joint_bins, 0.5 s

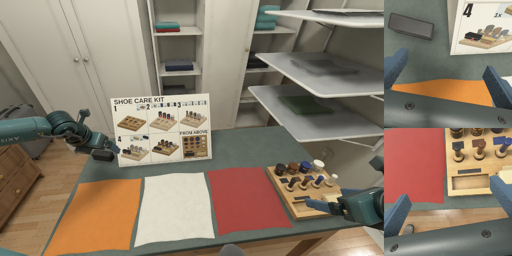R joints 54 86 -74 129 -120 41 -154, 422 -293 1015, 55 27 -79, 45 -89 0, 110. L joints 99 78 -120 101 -109 46 -144, 489 447 979, 45 3 -89, 7 -100 0, 105. Torso joints 497. Base. Head 12 38. Camera 114 19 1438, 77 16 -62, 21 -98 0

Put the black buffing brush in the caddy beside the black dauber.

128 128 128 128 128 128 128 255 128 128 128 128 128 128 128 244 128 113 172 128 128 128
